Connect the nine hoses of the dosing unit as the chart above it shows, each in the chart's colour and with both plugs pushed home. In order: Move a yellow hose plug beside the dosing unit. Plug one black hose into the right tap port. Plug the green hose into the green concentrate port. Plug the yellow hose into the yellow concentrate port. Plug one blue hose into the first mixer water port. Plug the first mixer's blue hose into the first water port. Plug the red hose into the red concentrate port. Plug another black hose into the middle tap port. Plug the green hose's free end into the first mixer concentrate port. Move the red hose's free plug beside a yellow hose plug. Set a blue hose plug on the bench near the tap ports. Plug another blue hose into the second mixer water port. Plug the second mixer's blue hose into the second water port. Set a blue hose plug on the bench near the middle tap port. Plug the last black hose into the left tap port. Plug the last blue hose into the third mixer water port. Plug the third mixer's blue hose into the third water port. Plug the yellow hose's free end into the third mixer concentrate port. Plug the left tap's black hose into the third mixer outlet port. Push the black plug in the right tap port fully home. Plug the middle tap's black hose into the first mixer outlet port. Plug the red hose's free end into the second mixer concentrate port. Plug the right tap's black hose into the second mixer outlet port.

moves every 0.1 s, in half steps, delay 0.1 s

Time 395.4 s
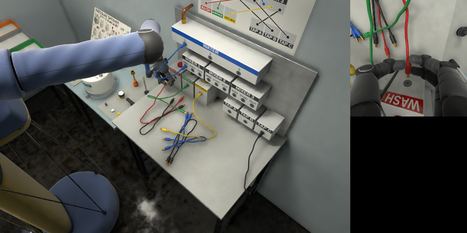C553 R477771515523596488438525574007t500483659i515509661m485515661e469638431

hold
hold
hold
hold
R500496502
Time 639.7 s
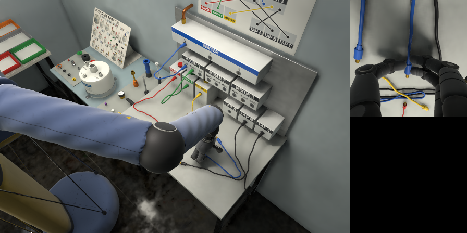C553 R522787403492599508433500425007t500483658i515511659m485515660e484630326

R492482506500506500500
R488474510500510500500
R484464514500512500500
R482454518500516500500
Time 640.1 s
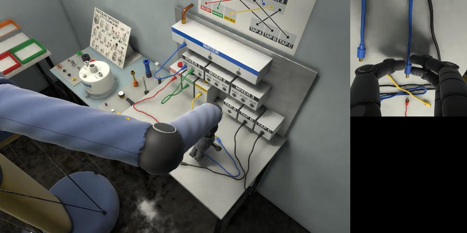C553 R520783405492599508430500429007t500483658i515511659m485515660e484628325

R480450520500520502500
R478448522498526502500
R477450526498528500500
R477454528500528500500
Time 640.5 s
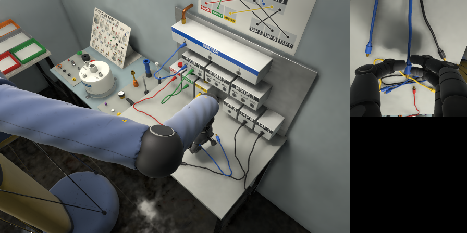C553 R517773409493599509419500442007t500483658i515511659m485515660e483625321

R479456528500528500500e500488498
R479458526500530502500
R481458528500530500500
R481462526500528500500
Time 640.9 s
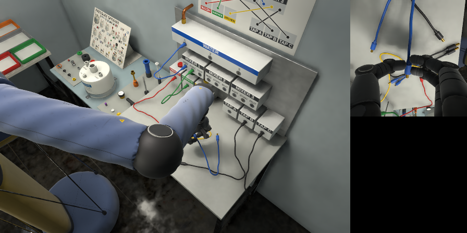C553 R512764415495599510408500461007t500483658i515511660m485515660e483622320

R479462528500528500500
R479462528500530500500
R479460528500530500500
R479460526498528502500
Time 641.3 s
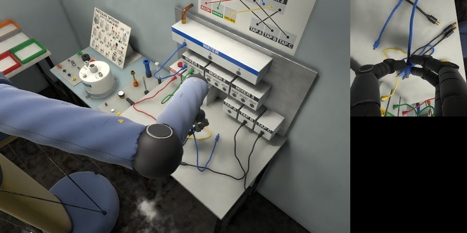C553 R509757421498599511402500482007t500483658i515511660m485515660e483621319

R483460526498528502500
R485464528500528500500e506490516
R487466532500530500500
R491466534500530500500
